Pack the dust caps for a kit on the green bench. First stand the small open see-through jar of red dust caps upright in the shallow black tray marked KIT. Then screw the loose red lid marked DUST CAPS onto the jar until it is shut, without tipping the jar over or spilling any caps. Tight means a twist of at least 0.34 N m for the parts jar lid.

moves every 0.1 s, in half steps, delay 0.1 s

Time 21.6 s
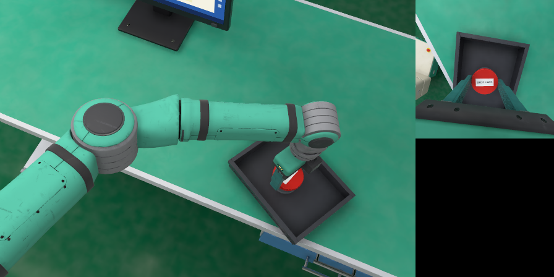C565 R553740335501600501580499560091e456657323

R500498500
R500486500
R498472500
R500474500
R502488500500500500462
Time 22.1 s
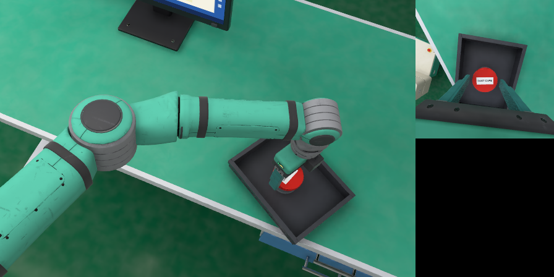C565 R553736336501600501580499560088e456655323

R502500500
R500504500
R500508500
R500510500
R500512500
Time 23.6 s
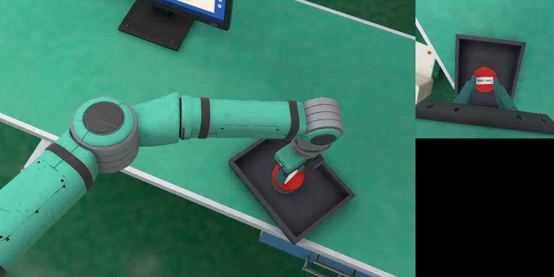C565 R553737335501600500587500550050e457655322

R498546500502570500500
R500546498500578500500
R498546498500578500500
R498548498500578500500
R498548498500578500500
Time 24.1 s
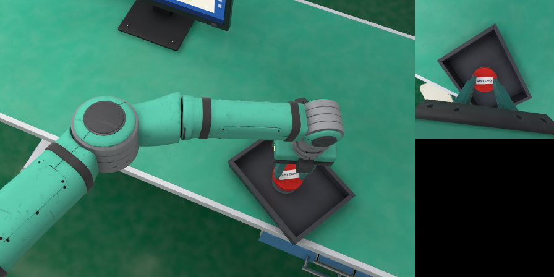C565 R553737335501600500599499489050e458654322

R498548500500578500500
R498548502500580500500
R498548500500580500500
R498546500500578500500
R498546500500578500500
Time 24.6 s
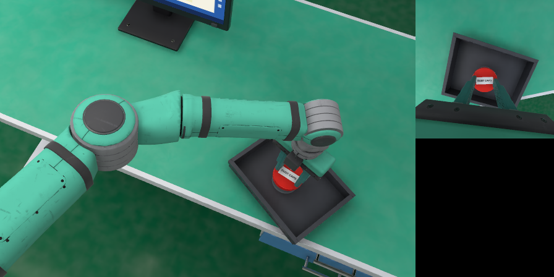C565 R553738334501600499566499424050e457653323

R498548500500578500500
R498548500500578500500
R498548500500578500500
R498548500500580500500
R498548500500580500500
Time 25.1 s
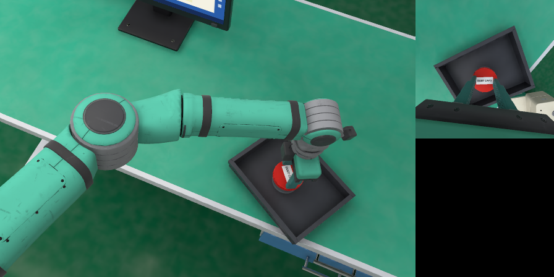C565 R552738334500600499498499400050e458652323

R498548500500578500500
R498548500500578500500
R498548500500578500500
R498548500500578500500
R498548498500578500500
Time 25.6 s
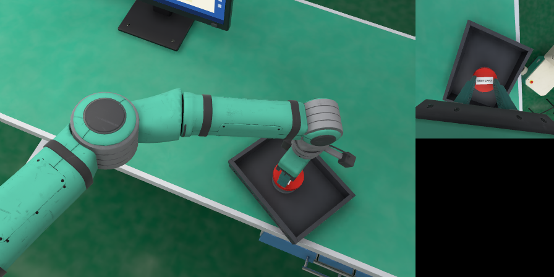C565 R552738335499600499425499433050e458651323

R498548498500580500500
R498548498500580500500
R498548498500578500500
R498546498500578500500
R498548498500576500500
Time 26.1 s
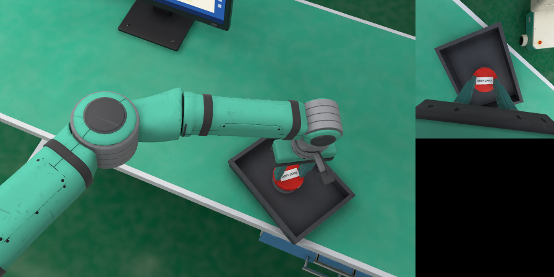C565 R552738335499600500400499501050e458651323

R498548498500568500500
R496548498500560500500
R496546498500554500500
R496548498500552502500
R496548498500550502500
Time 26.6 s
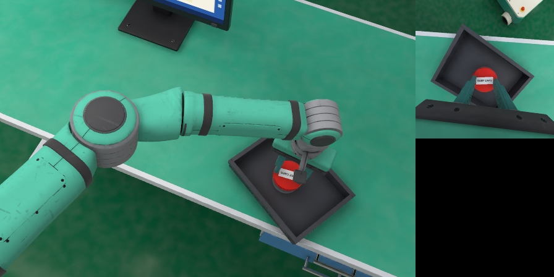C565 R552738336499600501414499550050e458650323

R496548496500550500500
R496548496500544500500
R502502502500500500500
hold
R500504500
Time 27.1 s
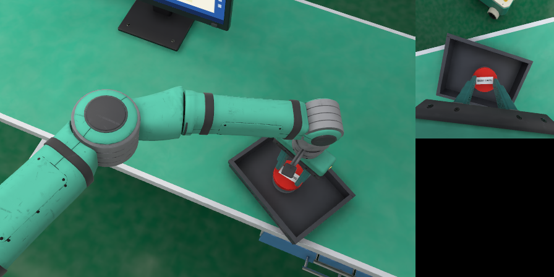C565 R552737336500600501427499569050e458650323

hold
hold
R500500498
R500484500
R500460500
R498432498498500500500
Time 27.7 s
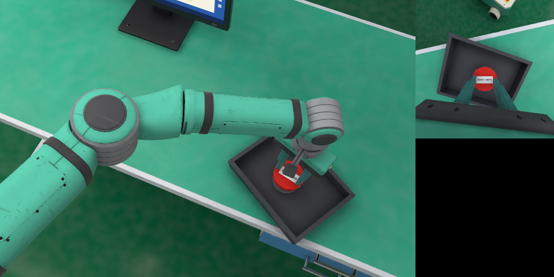C565 R552736336500600501427499569050e458649323

R496416494498500502540
R484412492500500502540
R476418486500500500540
R476438486500500500540
R482460488498500500540
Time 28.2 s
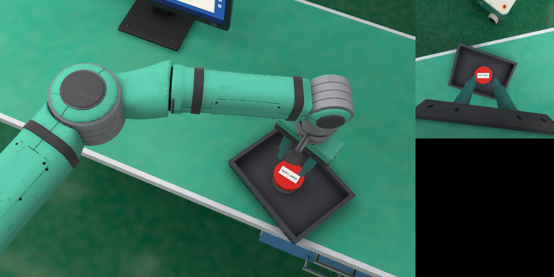C565 R549714334500600501427499569050e453637327

R488480494498500502540
R496494498500500502540
R502500498500500500538
hold
hold
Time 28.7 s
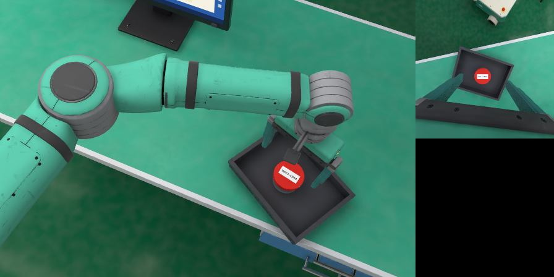C565 R547710333499600501427499569128e451634328

hold
hold
hold
hold
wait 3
R498500500
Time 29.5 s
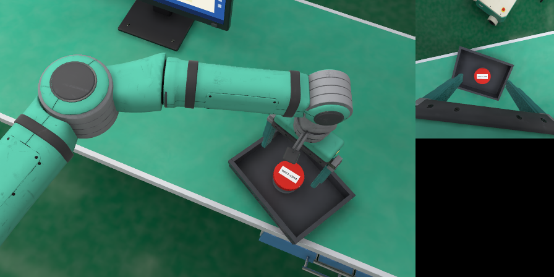C565 R547710333499600500427499569128e451634328

R500500500
hold
hold
hold
hold
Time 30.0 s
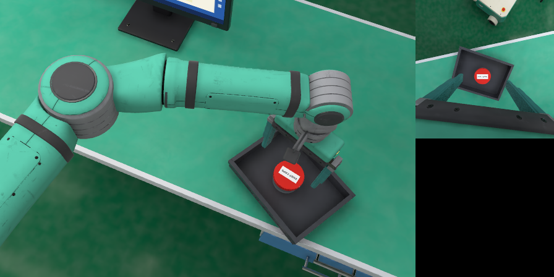C565 R547710333499600500427499569128e451634328

hold
hold
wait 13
R502498496
R498498502
done
